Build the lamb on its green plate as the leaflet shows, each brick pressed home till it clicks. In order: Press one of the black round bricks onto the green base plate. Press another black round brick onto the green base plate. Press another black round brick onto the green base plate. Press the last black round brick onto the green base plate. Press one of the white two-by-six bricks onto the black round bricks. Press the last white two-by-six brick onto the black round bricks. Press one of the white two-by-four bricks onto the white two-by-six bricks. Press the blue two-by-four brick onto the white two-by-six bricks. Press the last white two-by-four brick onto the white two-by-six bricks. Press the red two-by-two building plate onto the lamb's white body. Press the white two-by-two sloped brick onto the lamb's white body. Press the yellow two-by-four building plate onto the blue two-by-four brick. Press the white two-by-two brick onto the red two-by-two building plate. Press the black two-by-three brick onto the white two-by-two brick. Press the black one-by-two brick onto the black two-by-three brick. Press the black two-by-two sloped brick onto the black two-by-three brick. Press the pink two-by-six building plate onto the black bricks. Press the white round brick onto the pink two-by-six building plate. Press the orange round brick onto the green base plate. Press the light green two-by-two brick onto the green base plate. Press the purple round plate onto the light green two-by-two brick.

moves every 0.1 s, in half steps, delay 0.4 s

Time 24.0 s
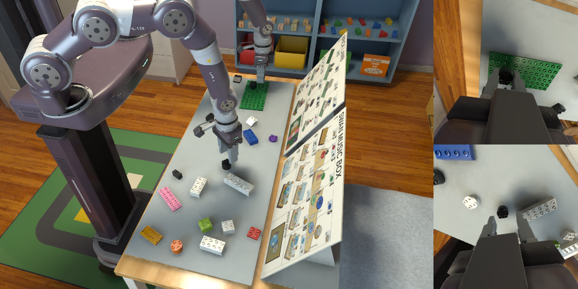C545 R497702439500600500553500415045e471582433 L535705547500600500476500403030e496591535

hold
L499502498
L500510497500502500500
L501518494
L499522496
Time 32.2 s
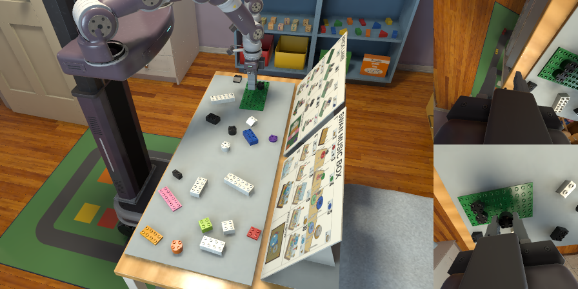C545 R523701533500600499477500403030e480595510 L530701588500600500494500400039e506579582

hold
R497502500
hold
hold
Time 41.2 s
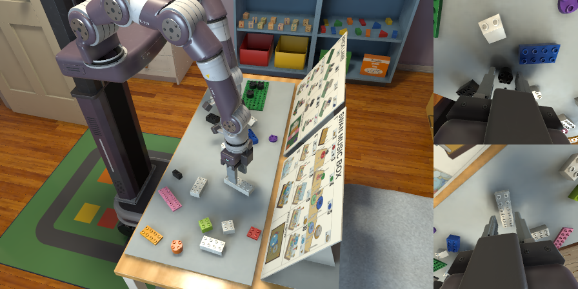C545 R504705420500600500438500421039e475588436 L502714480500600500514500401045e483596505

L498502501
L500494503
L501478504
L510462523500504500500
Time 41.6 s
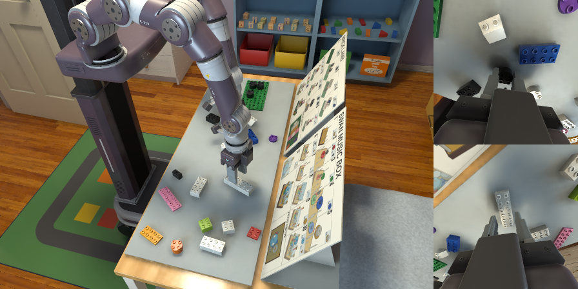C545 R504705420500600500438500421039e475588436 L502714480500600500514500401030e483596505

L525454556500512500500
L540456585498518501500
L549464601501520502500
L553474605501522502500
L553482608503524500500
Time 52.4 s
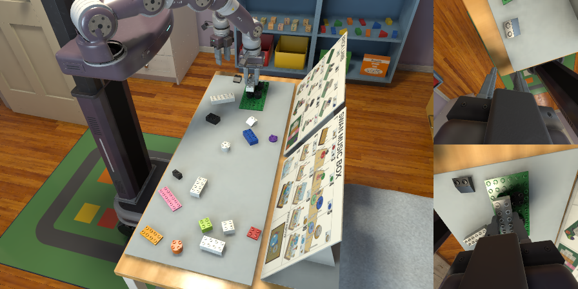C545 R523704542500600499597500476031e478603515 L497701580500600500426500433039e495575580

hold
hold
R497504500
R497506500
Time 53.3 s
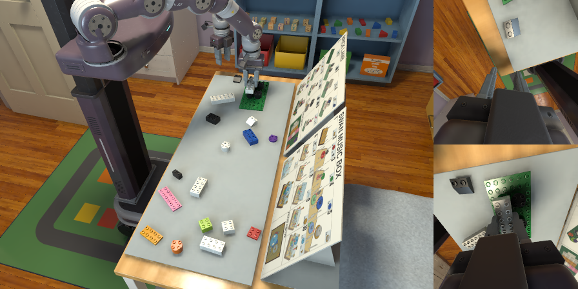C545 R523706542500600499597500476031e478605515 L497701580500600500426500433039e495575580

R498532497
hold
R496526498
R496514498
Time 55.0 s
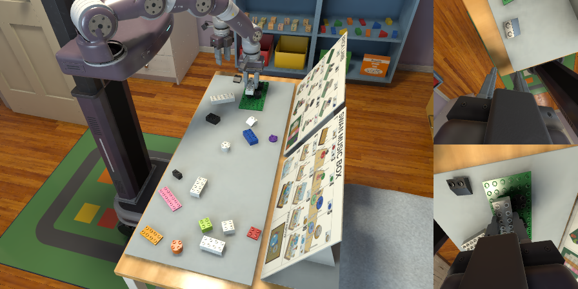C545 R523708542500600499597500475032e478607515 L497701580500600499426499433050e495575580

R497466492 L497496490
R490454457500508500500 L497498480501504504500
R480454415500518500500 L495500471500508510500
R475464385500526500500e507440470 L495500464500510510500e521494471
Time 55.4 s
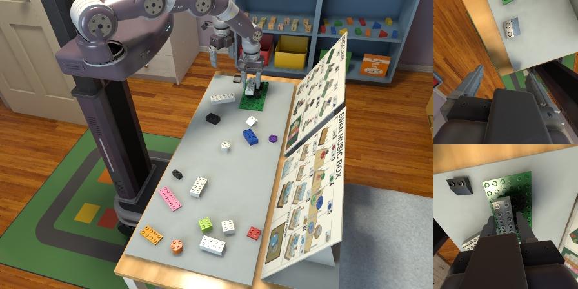C545 R523708542500600499597500475046e478607515 L497702580500600499426499433094e495576580

R472480371501530502500e495464461 L495500464499510506500e525494471
R468490366501532502500e492476453 L496502465500510503500e517496469
R468494366500534500500e492476453 L496504465498512501500e508496468
R468496366500536500500 L496504465500514500500
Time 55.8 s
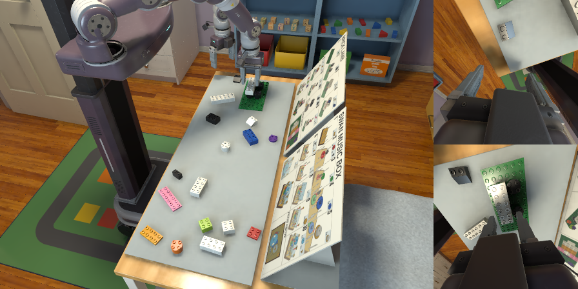C545 R520698530501600499594499467046e479589507 L496701576495600499424496436094e498575574

R468500363503538500500 L496504465500514500500
R468504363500540500500 L498504464500514500500
R470506362498542501500 L499502466499514498500
R470506365498542501500 L499502466499514498500
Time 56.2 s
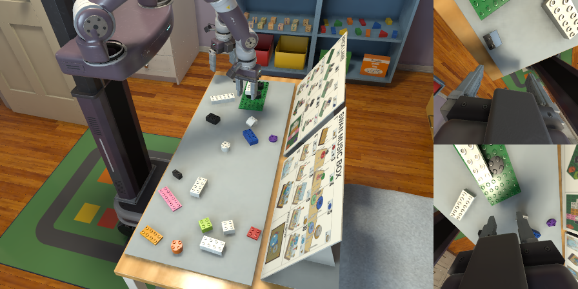C545 R516696507500600499586499448046e478583495 L496701569493600500420494441094e500575569

R469506367498542501500 L497504467500514500500
R470508365497542500500 L497506467500514500500
R470510365497544500500 L497506467500514500500
R470510365498544501500 L497504467500514500500
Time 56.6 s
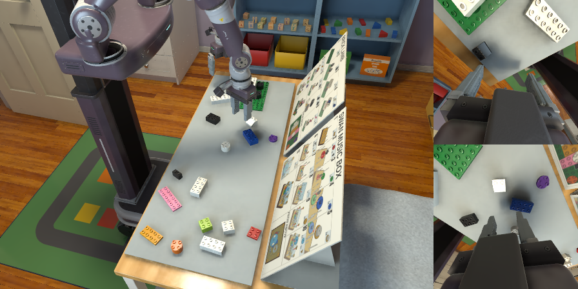C545 R510696478500600501567500426046e477578476 L495702561493600501414494450094e500576561

R470510365498542501500 L497504467500514500500
R470510365498542501500 L499506466499514498500
R470512365497542500500 L497506467499514498500
R471512366497540500500 L497506467500512500500
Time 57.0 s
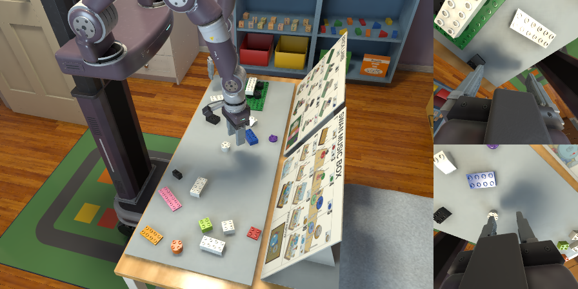C545 R504697450501600501541500409046e474578457 L495702553493600502409494459094e500576553

R469512367498538501500 L497506467500512500500
R471512366498536501500 L500506467500512500500
R471514366496536501500 L498506468500512500500
R471514366496534501500 L498506468500512500500
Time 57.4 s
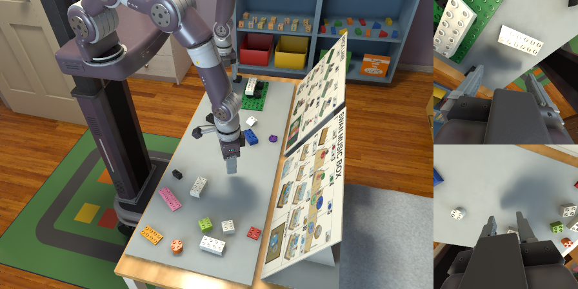C545 R498699422500600501512501401046e469582438 L495703546494600502405495468094e498577545

R470514372497530500500 L500506470499510498500
R474512387497526500500e481538436 L502506473498506497500
R477512407497520500500 L501506479495504494500
R483510435497512500500 L502506486496504491500
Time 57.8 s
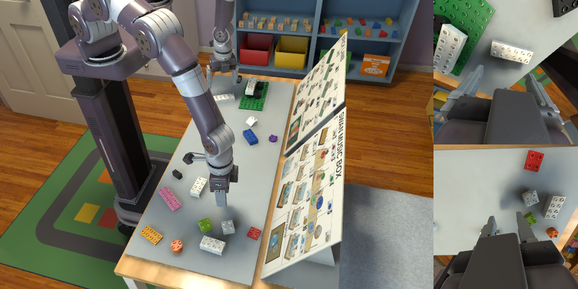C545 R492702391500600501482501402046e460593419 L494704537493600503403494478094e496578535

R491506462497506500500 L502506493496502491500
R497504482 L500504500496500495500
R498502494
hold
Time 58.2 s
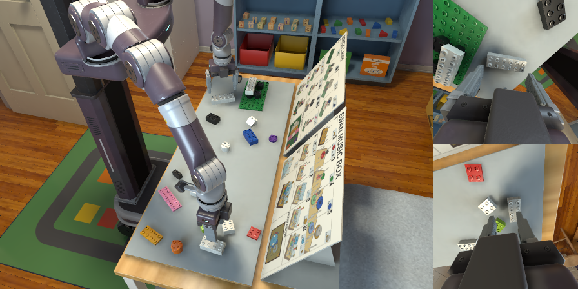C545 R487704370500600501467501406046e456601410 L494705531496600503402497482094e494579532

L498502501
hold
hold
hold
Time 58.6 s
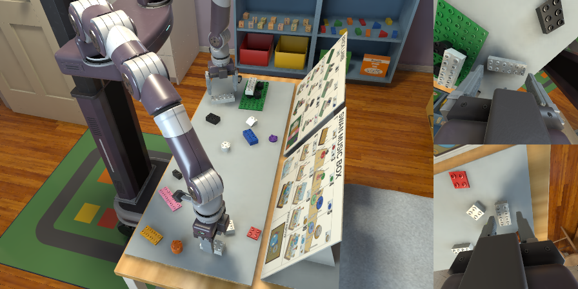C545 R486705365500600500465500407046e455605409 L495705530500600500401500483094e493579532

hold
R501500504
L498504501
R501500504
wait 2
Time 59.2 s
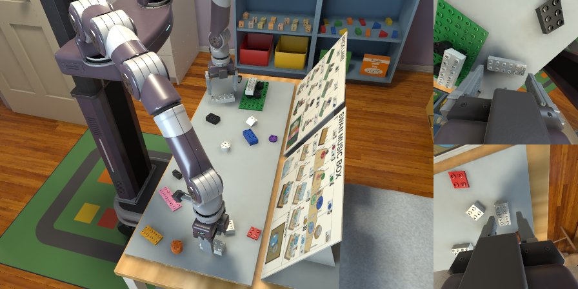C545 R486705365500600500465500406046e455605409 L495705530500600500401500483094e493579532

hold
L499510498
L498518497
L498524497500502500500
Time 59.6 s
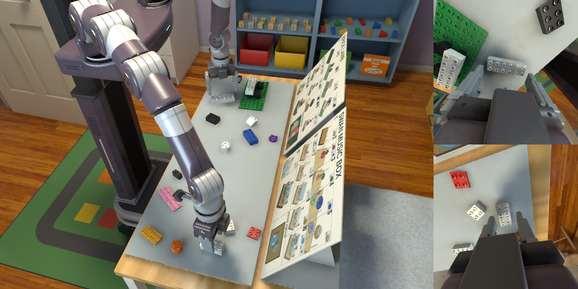C545 R486705365500600500465500406046e455605409 L495705530500600500401500483094e493580531

L499526498
L498522501
L500514503
hold
hold
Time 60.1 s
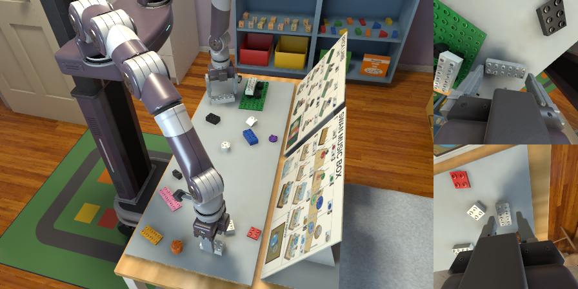C545 R486705365500600500465500406046e455605409 L494708529500600500401500484094e493583530

L498502501
hold
L498502501500500500460
L500502503500500500460
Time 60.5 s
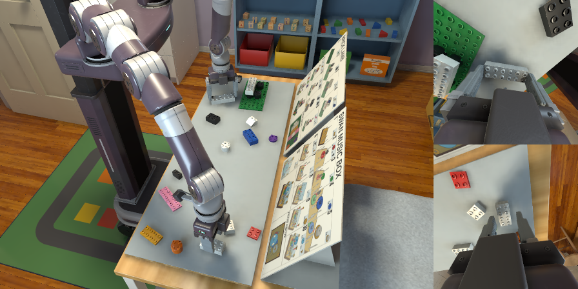C545 R486705365500600500465500406046e455605409 L495711529500600500401500484094e494585530

L500502503498500501460
L498502501498500501490
L498502501500500500490
L498502501500500500490
L500500503
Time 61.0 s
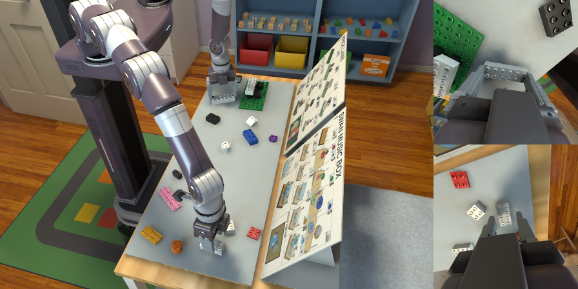C545 R486705365500600500465500406046e455605409 L495711529500600500401500484089e494585530

L498484504501498502500
L501464504504492505500
L514436509506466508500
L535418513506440508500
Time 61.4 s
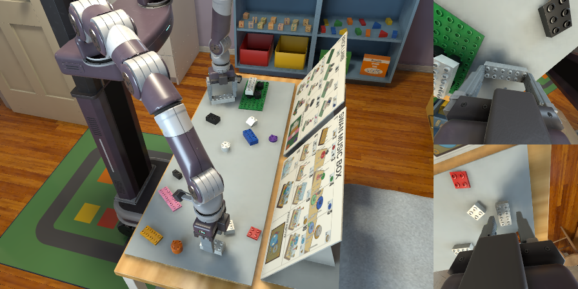C545 R486705365500600500465500406046e455605409 L495711529499600500401499484088e494585530

L562428518506422505500
L584454524506414501500
L600484529506410498500
L606504527506412498500
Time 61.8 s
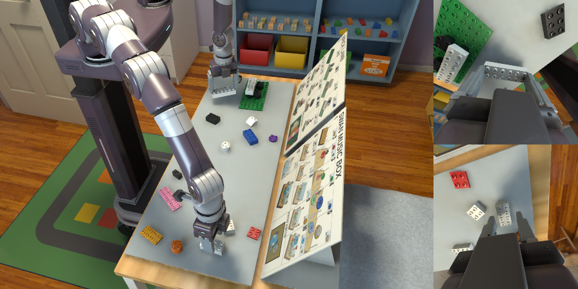C545 R486705365500600500465500406046e455605409 L497701530496600502405497468088e493578532

L598516526504426495500
L583522522500442490500
L558520516499464488500
L536516510499484488500
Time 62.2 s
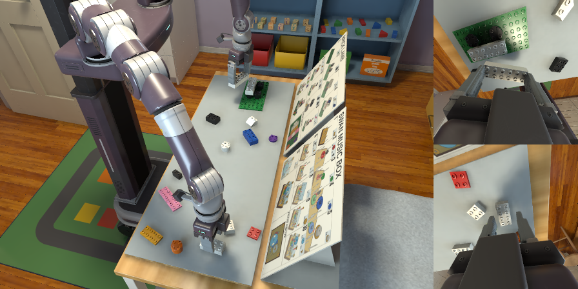C545 R486705365500600500465500406046e455605409 L515693535493600502443497418088e497570541

L516510505
hold
L501502502499498498500
hold
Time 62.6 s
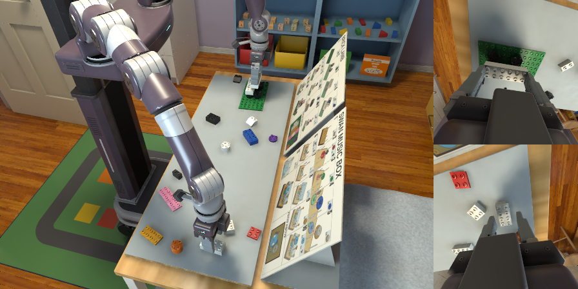C545 R486705365500600500465500406046e455605409 L531697538498600500476500403088e504577547

hold
hold
L503508500500502500500
L506516498
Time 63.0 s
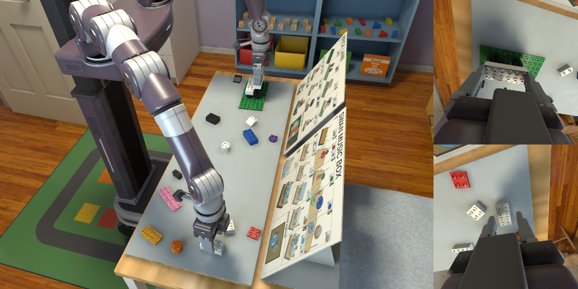C545 R486705365500600500465500406046e455605409 L532697538500600500477500403088e504577547

L506522498
L503522500
L498522501
L494520502
hold
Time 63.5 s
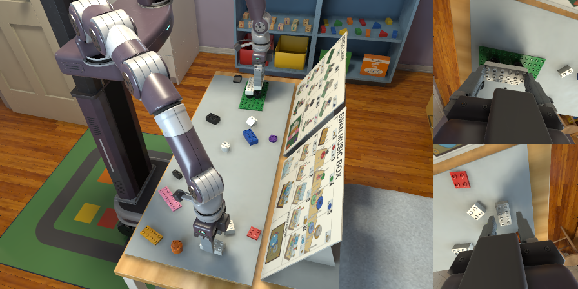C545 R486705365500600500465500406046e455605409 L533698538500600500476500403088e505579546

L497504502
hold
hold
hold
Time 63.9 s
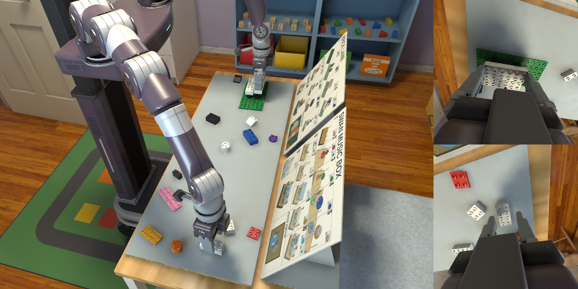C545 R486705365500600500465500406046e455605409 L533703538500600500476500403088e505583546

L498504504
L498506504500502500500
L497508502
L498510501
L497518502
L498526504
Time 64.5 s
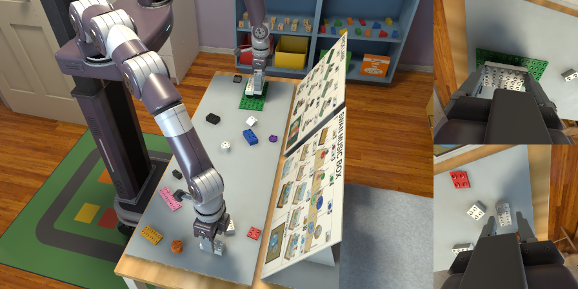C545 R486705365500600500465500406046e455605409 L533703538500600500476500403088e506583546

L497530502
L498530501
L497528502
L497526502
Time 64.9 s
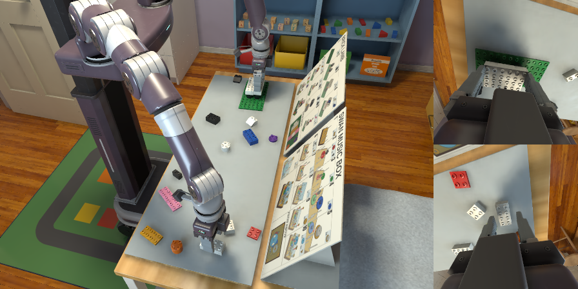C545 R486705365500600500465500406046e455605409 L532704538500600500475500403089e506584546

L497516502
L497506502
L497504502
hold
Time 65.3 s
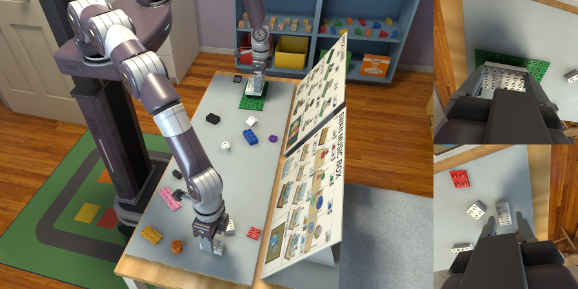C545 R486705365500600500465500406046e455605409 L532705538500600500475500403089e506585546

hold
hold
R496506508
R494514512500502500500
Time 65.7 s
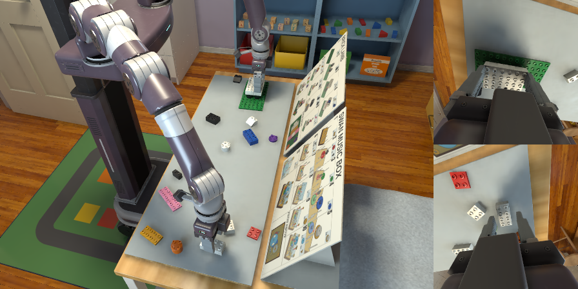C545 R487705365500600500465500406046e455605409 L532705538500600500475500403089e506585546

R496522511
R498528507
R500530503
R498528501
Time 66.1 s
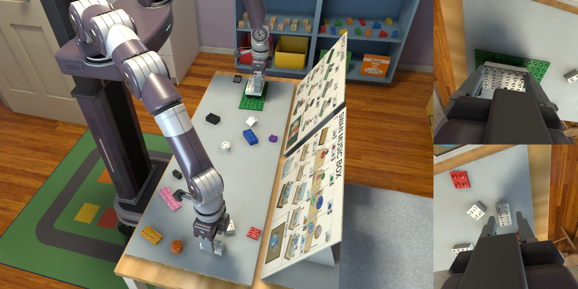C545 R486705366500600500465500406046e455605409 L532705538500600500475500403089e506585546

R498520501
R498512501
R500506503
hold
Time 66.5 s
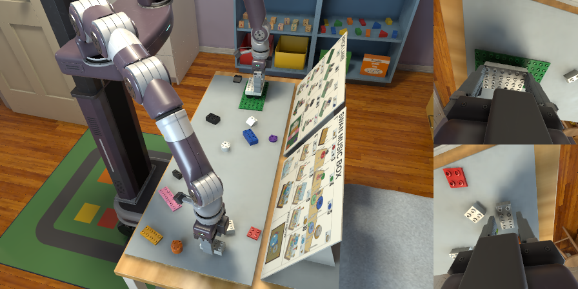C545 R486711367500600501464500407046e455609409 L532705538500600500475500403088e506585546

hold
hold
R498500501500500500460 L497504502500500500510
R498500501500500500460
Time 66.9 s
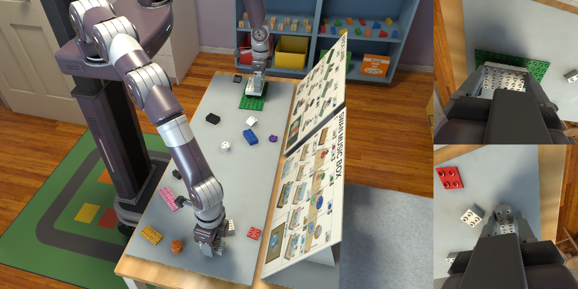C545 R486714367500600500464500407046e455613410 L532705538500600500475500403088e506585546

R498500501500500500468
hold
hold
hold
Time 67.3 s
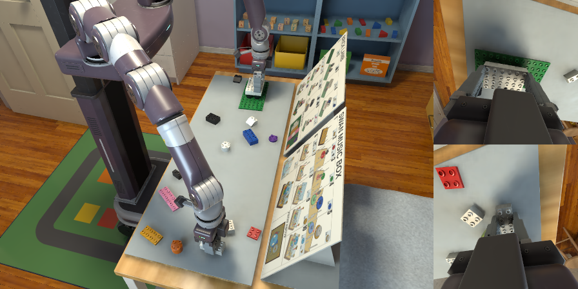C545 R486714367500600500464500407031e455613410 L532705538501600500475500403088e506585546

L500504503
hold
hold
hold
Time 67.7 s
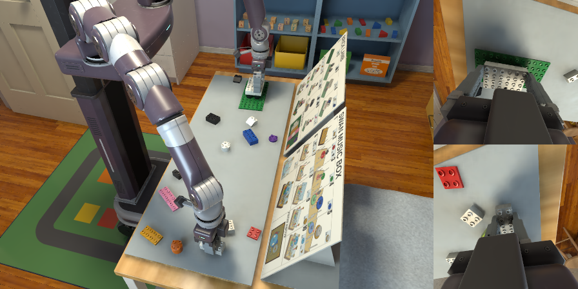C545 R486714367500600501464501407031e454613410 L532705538500600500475500403094e506585546

R500490503 L496494505
R501472504 L490478510500498500500
R507450525 L466468531500490500500
R513434560500498500500 L430472563498482501500
R520430598 L403484587498474501500
R526442623 L391496598500470500500
